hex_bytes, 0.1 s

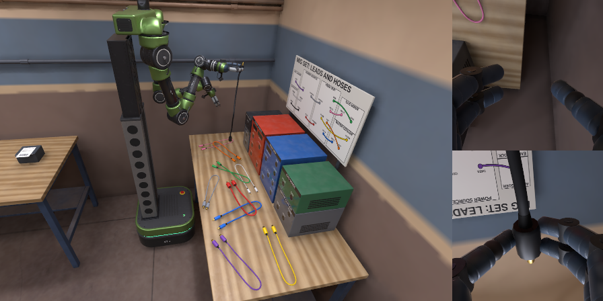R 104 400 1479, 94 10 32, -32 0 95, 19, tips 0 -18 145, 12 17 145, -12 18 145. L -36 789 1833, 46 88 9, -20 0 98, 45, tips 0 32 146, 12 -31 146, -12 -31 146. Base. Camera 1061, 2 56 83, 100 -4 0

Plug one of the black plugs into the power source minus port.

800800800800800800F7D800800800800800800800800800800800800800800800A38800800800800800800800800800800800800
